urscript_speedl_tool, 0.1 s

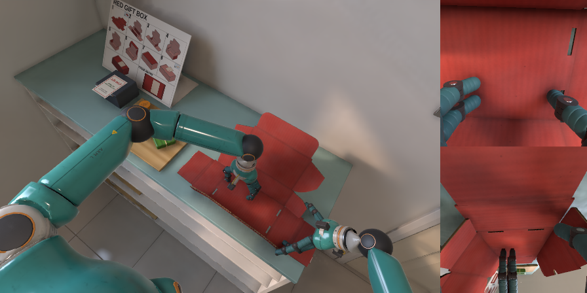R 276 779 245, -53 75 40, -60 0 -80, 126, tips 0 -89 137, 12 53 147, -12 100 130. L 119 806 389, 0 100 -1, -79 1 61, 76, tips 0 47 146, 12 -46 147, -12 -46 147. Base. Camera 1645, 5 82 56, 100 -7 0

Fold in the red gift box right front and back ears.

speedl(in_tool([-0.062, -0.003, 0.030, 0.03, -0.07, 0.01]), a=5) # right
rq_move(0) # right
set_thumb([0.000, 0.031, 0.018]) # right
set_index([0.000, 0.017, 0.000]) # right
set_middle([0.000, -0.014, 0.017]) # right
speedl(in_tool([0.000, 0.000, 0.000, 0.00, 0.00, 0.00]), a=5) # left
rq_move(92) # left
set_thumb([0.000, 0.000, 0.000]) # left
set_index([0.000, -0.011, -0.002]) # left
set_middle([0.000, 0.000, 0.000]) # left
set_base([0.000, 0.000, 0.00])
